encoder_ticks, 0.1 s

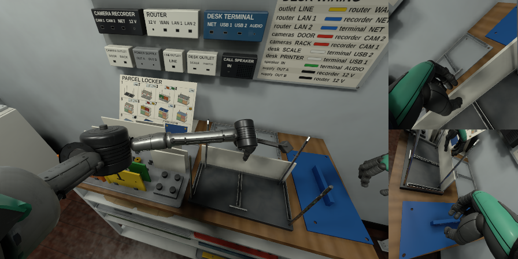R joints 47 80 -53 89 116 -62 -64, 448 -400 192, 0 0 -100, 50 87 0, 25, tips 15 27 124, 21 67 126, 4 67 125, -12 67 122, -27 70 109. L joints 64 16 -80 88 29 -71 66, 524 -60 138, 3 -3 -100, -99 16 -3, 26, tips 15 -27 124, 21 -67 126, 5 -67 126, -12 -67 122, -27 -69 109. Torso joints 349. Base. Head 15 40. Camera 97 22 614, 72 20 -67, 27 -96 -1
2587,2964,1440,3060,3371,1337,1322,25,15,27,124,21,67,126,4,67,125,-12,67,122,-27,70,109,2774,2235,1137,3050,2376,1242,2804,26,15,-27,124,21,-67,126,5,-67,126,-12,-67,122,-27,-69,109,349,0,0,2048,2223,2503

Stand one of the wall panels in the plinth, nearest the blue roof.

2587,2964,1440,3060,3371,1337,1322,24,15,27,124,21,67,126,4,67,126,-12,67,122,-27,70,109,2776,2235,1139,3054,2378,1237,2804,26,15,-27,124,21,-68,125,5,-67,126,-12,-67,121,-27,-70,109,349,0,0,2048,2223,2503
